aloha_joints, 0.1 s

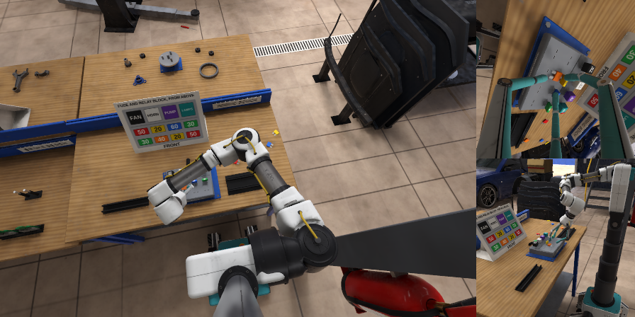R joints 78 -9 -102 102 -131 95 -63, 367 198 104, 49 0 -87, 87 -5 49, 42, tips 0 -27 199, 25 14 199, -24 14 199. Torso joints 495. Base. Camera 35 -11 1137, 40 -7 -91, -18 -98 0
[1.362, -0.161, -1.784, 1.781, -2.284, 1.657, -1.098, 0.24, 0.000, -0.027, 0.199, 0.025, 0.014, 0.199, -0.024, 0.014, 0.199, 0.495, 0.000, 0.000, 0.000]

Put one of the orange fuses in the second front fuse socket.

[1.306, -0.050, -1.625, 1.590, -2.016, 1.551, -1.327, 0.24, 0.000, -0.027, 0.200, 0.024, 0.014, 0.199, -0.024, 0.014, 0.199, 0.494, 0.000, 0.000, 0.000]
